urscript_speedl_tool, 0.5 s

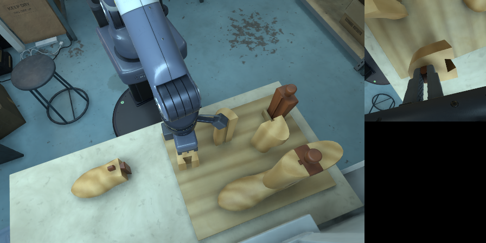R -31 570 216, 0 100 0, 22 0 -98, 9. Base. Camera 708, -6 90 44, 100 7 0

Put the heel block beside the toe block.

speedl(in_tool([-0.062, -0.001, -0.029, 0.00, 0.00, 0.69]), a=5)
rq_move(255)
set_base([0.000, 0.000, 0.000])
